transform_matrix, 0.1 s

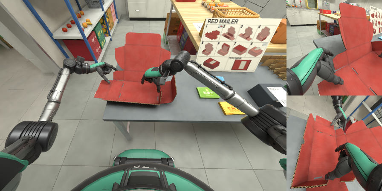R 486 -30 61, -1 0 -100, 55 84 0, 63, tips 15 -6 124, 15 99 125, 7 44 74, -10 40 66, -21 40 59. L 597 211 31, -16 -67 -72, -95 30 -7, 63, tips 15 6 124, 15 -100 125, 6 -44 74, -10 -40 66, -21 -39 60. Base. Head 1 47. Camera 147 2 471, 56 1 -83, 2 -100 0
right matrix: -0.836 0.548 -0.007 0.486 0.548 0.836 -0.001 -0.030 0.005 -0.005 -1.000 0.061; gripper: 0.063; thumb: 0.015 -0.006 0.124; index: 0.015 0.099 0.125; middle: 0.007 0.044 0.074; ring: -0.010 0.040 0.066; little: -0.021 0.040 0.059
left matrix: -0.262 -0.952 -0.161 0.597 -0.674 0.300 -0.675 0.211 0.690 -0.068 -0.720 0.031; gripper: 0.063; thumb: 0.015 0.006 0.124; index: 0.015 -0.100 0.125; middle: 0.006 -0.044 0.074; ring: -0.010 -0.040 0.066; little: -0.021 -0.039 0.060
base: 0.000 0.000 0.000
head: 0.018 0.816

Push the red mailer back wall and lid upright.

right matrix: -0.836 0.548 0.002 0.487 0.548 0.836 -0.009 -0.030 -0.007 -0.007 -1.000 0.062; thumb: 0.016 -0.006 0.124; index: 0.014 0.099 0.126
left matrix: -0.264 -0.951 -0.161 0.598 -0.674 0.301 -0.675 0.211 0.690 -0.070 -0.720 0.034; thumb: 0.015 0.007 0.124; index: 0.015 -0.100 0.126
head: 0.018 0.814
